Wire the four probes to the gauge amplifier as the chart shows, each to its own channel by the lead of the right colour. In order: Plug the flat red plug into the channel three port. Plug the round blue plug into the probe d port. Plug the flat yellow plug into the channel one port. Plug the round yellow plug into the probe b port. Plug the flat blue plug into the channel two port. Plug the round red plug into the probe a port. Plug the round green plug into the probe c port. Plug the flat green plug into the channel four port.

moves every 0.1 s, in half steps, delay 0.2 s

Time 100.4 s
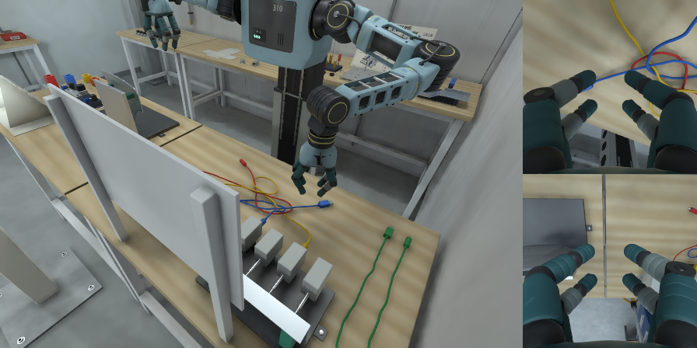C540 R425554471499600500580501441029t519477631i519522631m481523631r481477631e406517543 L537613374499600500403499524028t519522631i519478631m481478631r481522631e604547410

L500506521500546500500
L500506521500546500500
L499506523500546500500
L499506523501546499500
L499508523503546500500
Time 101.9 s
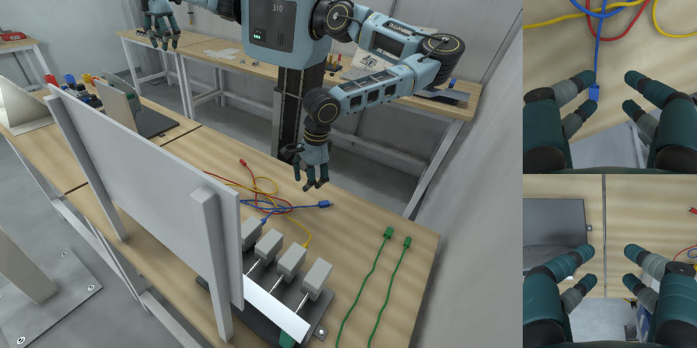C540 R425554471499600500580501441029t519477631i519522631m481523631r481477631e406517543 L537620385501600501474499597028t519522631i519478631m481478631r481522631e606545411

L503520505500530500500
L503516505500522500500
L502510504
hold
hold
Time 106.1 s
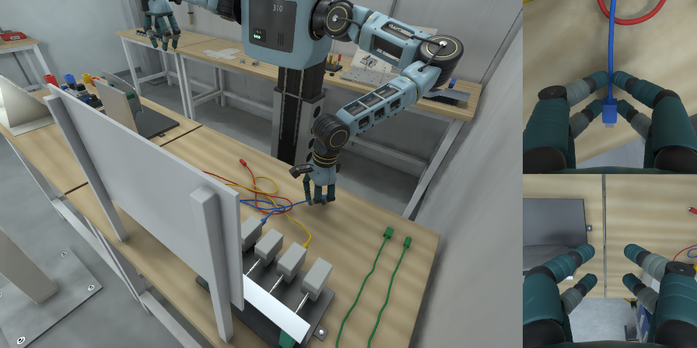C540 R425554471499600500580501441029t519477631i519522631m481523631r481477631e406517543 L542630382500600501466499594001t519509629i519492629m481486631r481514630e607546412

L474456509500454500500
L474458509500454500500
L474464509500454500500
L474470509500456500500
L475476510500454500500
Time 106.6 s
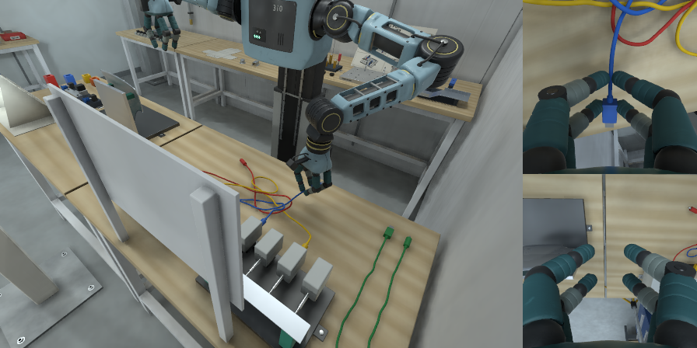C540 R425554471499600500580501441029t519477631i519522631m481523631r481477631e406517543 L537622383500600501439499579001t518509629i519492629m481486631r481514630e606546411

L476478509500454500500
L478482510500454500500
L478482510500456500500
L478484510500454500500
L477484511500454500500
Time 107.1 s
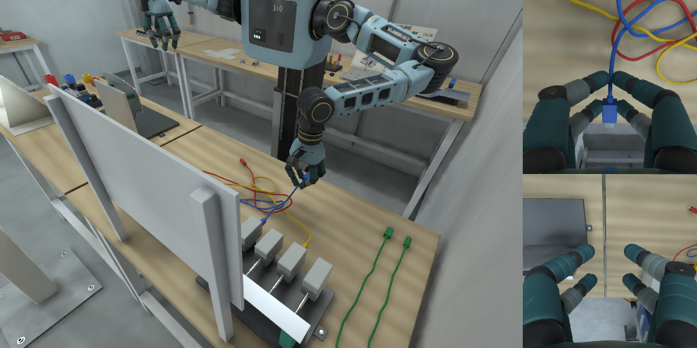C540 R425554471499600500580501441029t519477631i519522631m481523631r481477631e406517543 L532617384500600501416499554001t518509629i519492629m481486631r481514630e603550410

L478484513500454500500
L478484513500456500500
L479484511500454500500
L478486510500454500500
L478486510500454500500
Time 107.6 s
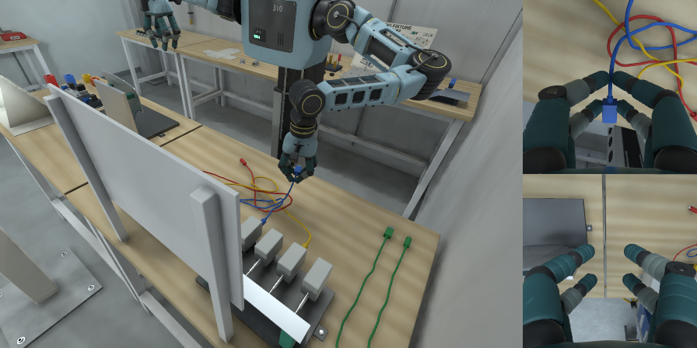C540 R425554471499600500580501441029t519477631i519522631m481523631r481477631e406517543 L527614386499600501402499522001t518509629i519492629m481486631r481514630e600554409

L475488510499456501500
L475490513500454500500
L472492513500454500500
L472494513500454500500
L471496512500454500500
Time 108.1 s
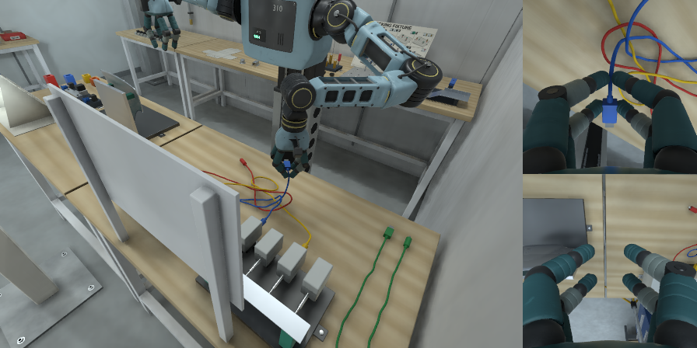C540 R425554471499600500580501441029t519477631i519522631m481523631r481477631e406517543 L521612388499600501401499484001t518509629i519492629m481486631r481514630e596558408

L471496515500454500500
L471496515500454500500
L471496515499456501500
L472498513500456500500
L471498512500454500500
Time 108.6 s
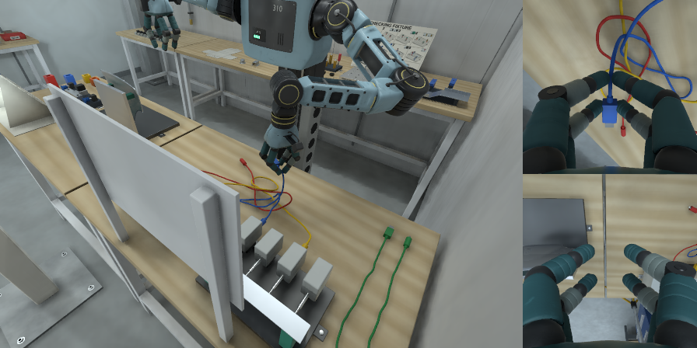C540 R425554471499600500580501441029t519477631i519522631m481523631r481477631e406517543 L515611391499600500411499454001t518509629i519492629m481486631r481514630e590564408

L471496512500454500500
L470496513499454501500
L471496515499454499500i500527483
L471498515500454500500e466514496
L471498515500454500500
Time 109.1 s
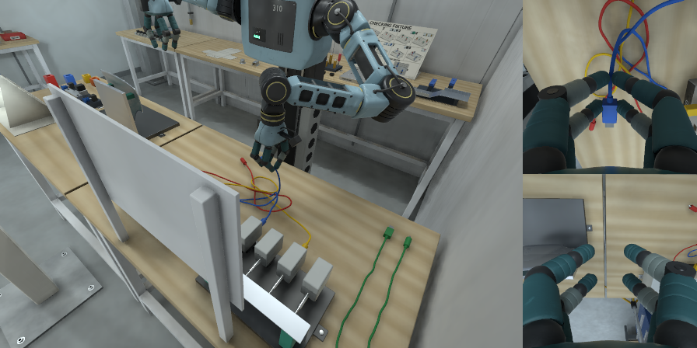C540 R425554471499600500580501441029t519477631i519522631m481523631r481477631e406517543 L508611393499600500435499424001t518509629i519492629m481486631r481514630e583569407

L470498513499456501500e468504493
L467500513500454500500e468500491
L465500512500454500500
L465502512500454500500e464502492
L464502514499454501500e465500491
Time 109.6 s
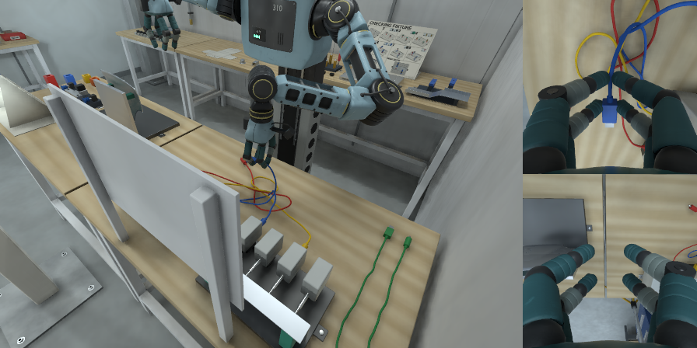C540 R425554471499600500580501441029t519477631i519522631m481523631r481477631e406516544 L502611396500600500462499408001t518509629i519492629m481486631r481514630e576570406

L464504514499454501500
L463504515499454501500
L464504514500456500500e462506498
L464504514501456501500e463498494
L462504512501454501500
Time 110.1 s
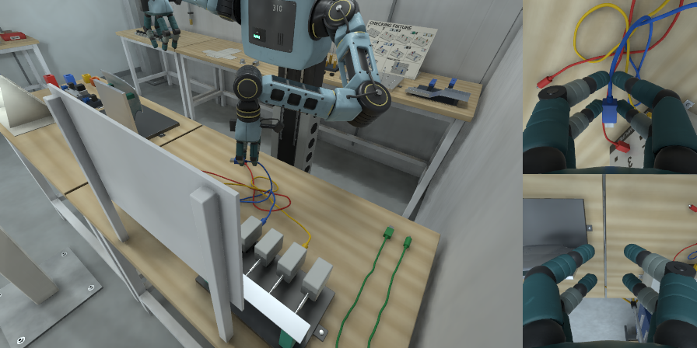C540 R425554471499600500580501441029t519477631i519522631m481523631r481477631e406517544 L494612398500600499495499400001t518509629i519492629m481486631r481514630e569571405

L462506512500454500500
L460506512500454500500
L460508512499454501500
L460510512499454501500
L462512509499454501500
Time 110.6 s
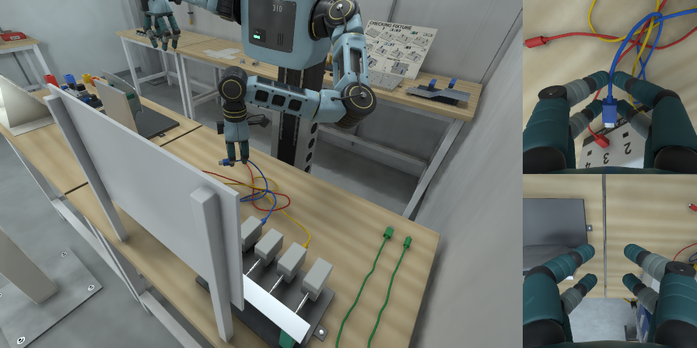C540 R425554471499600500580501441029t519477631i519522631m481523631r481477631e406517544 L485614401500600499530499405001t518509629i519492629m481486631r481514630e560573406

L461516508499454501500
L459518504499454501500
L458522503500454500500
L457524497500456500500
L460526494499458501500
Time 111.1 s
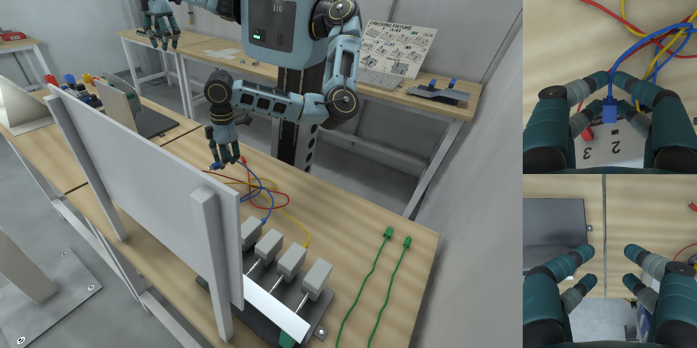C540 R425554471499600500580501441029t519477631i519522631m481523631r481477631e406517544 L475618402501600499563499423001t518509629i519492629m481486631r481514630e551576409

L464524489499464501500
L471522488499472501500
L475520486499482501500
L481516488499490501500
hold
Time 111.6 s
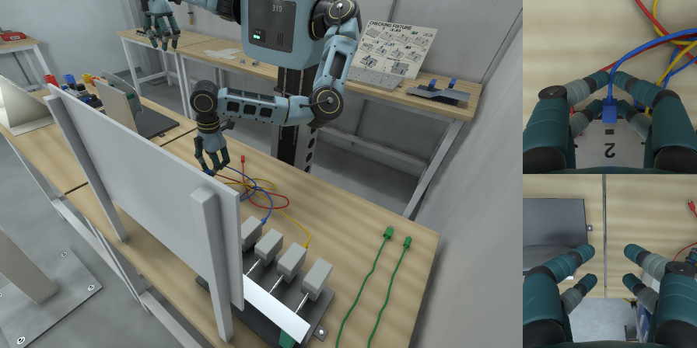C540 R425554471499600500580501441029t519477631i519522631m481523631r481477631e406517544 L468624400501600499579499439001t518509629i519492629m481486631r481514630e543577412

L497502497
hold
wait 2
L500500497
L498502493
L495502490501498501500
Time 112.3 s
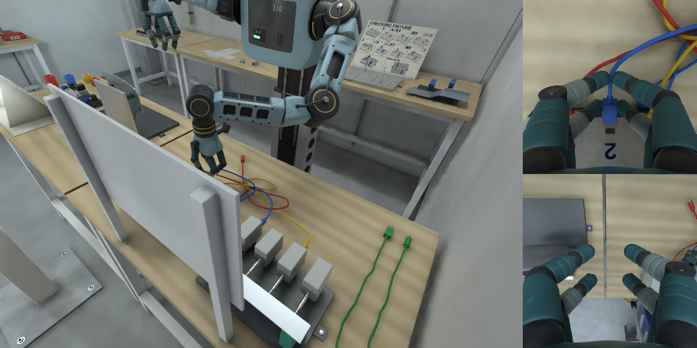C540 R425554471499600500580500441029t519477631i519522631m481523631r481477631e406517544 L467624399501600499580499440001t518509629i519492629m481486631r481514630e542577412

L494502489
L495502490
L497500492500500500500
L498500493
L497498495
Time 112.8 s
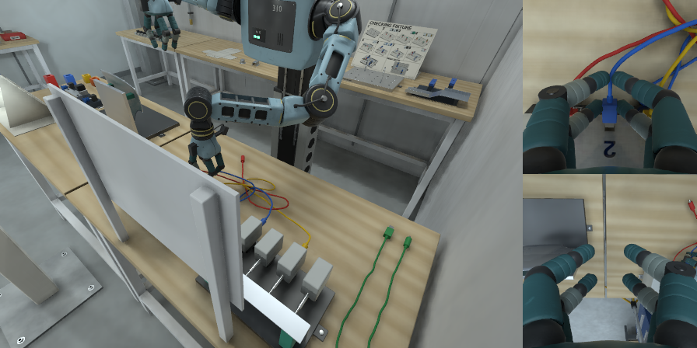C540 R425554471499600500580500441029t519477631i519522631m481523631r481477631e406517544 L465625397500600500580500440001t518509629i519492629m481486631r481514630e540576412

L497498495
L497498495
L498498496
L498498496
L498498496
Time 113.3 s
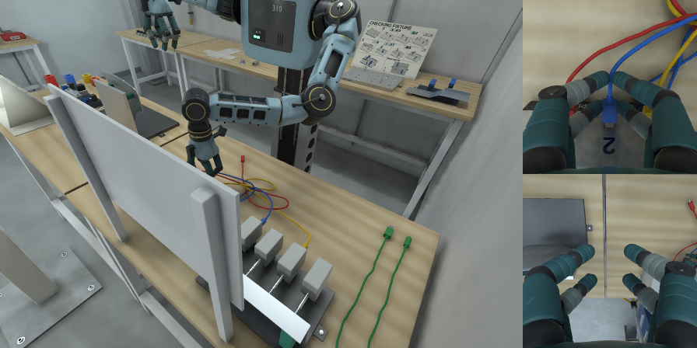C540 R425554471499600500580500441029t519477631i519522631m481523631r481477631e406517544 L464625395500600500580499440001t518509629i519492629m481486631r481514630e539575412

L498498496
L498498496
L498498496
hold
hold
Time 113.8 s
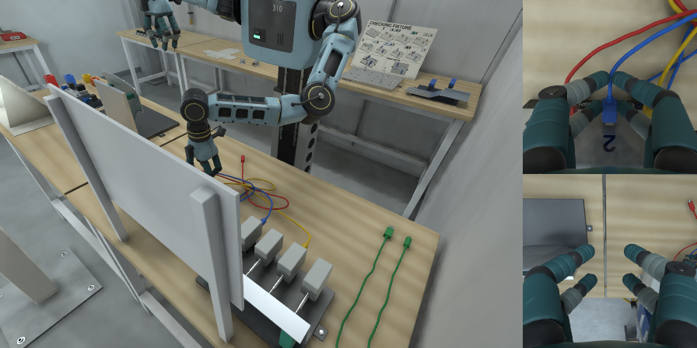C540 R425554472499600500580500441029t519477631i519522631m481523631r481477631e406517544 L464625395501600500580500440001t518509629i519492629m481486631r481514630e538574412

hold
hold
L500498497
L498500496
L497500495
L495498493
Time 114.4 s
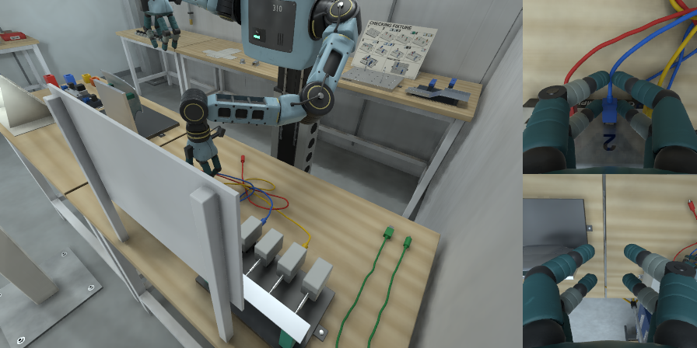C540 R425554472499600500580500441029t519477631i519522631m481523631r481477631e406517544 L463625394501600500580500440001t518509629i519492629m481486631r481514630e537574412

L494498492
L495498490
L494498489
L492498488
L492498488
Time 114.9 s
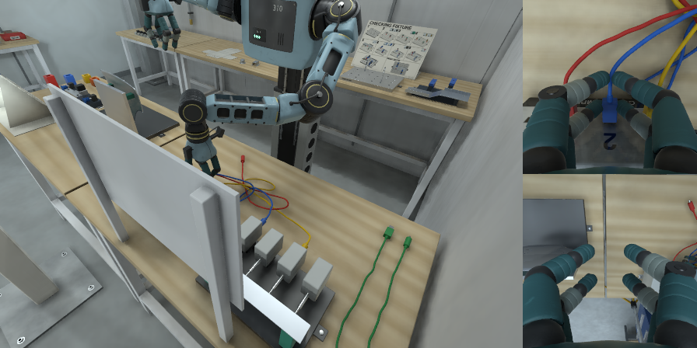C540 R426554472499600500580500441029t519477631i519522631m481523631r481477631e406517543 L463625394501600500580499440001t518509629i519492629m481486631r481514631e536574412

L494498489
L495498490
L495496490
hold
hold
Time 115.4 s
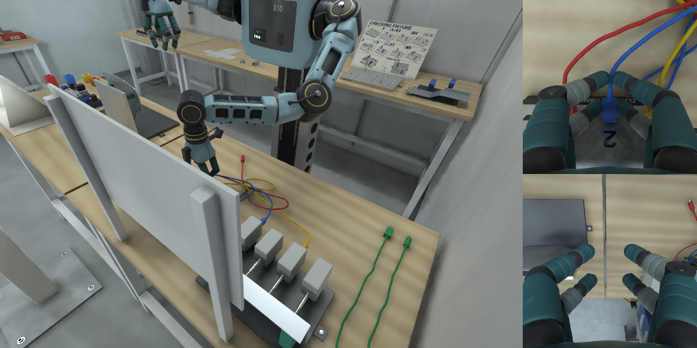C540 R426554472499600500580500441029t519477631i519522631m481523631r481477631e406517543 L462625393501600500580499440001t518509629i519492629m481486631r481514631e535573412

hold
L498498493
L500498497
L503498500
L503498503
L504496504
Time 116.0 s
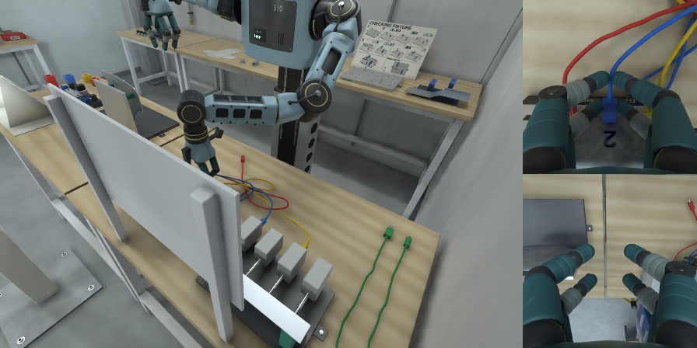C540 R425554471499600500580500441029t519477631i519522631m481523631r481477631e406517543 L462625393501600500580499440001t518509629i519492629m481486631r481514631e536573412

L504496504
L506496505
hold
hold
hold
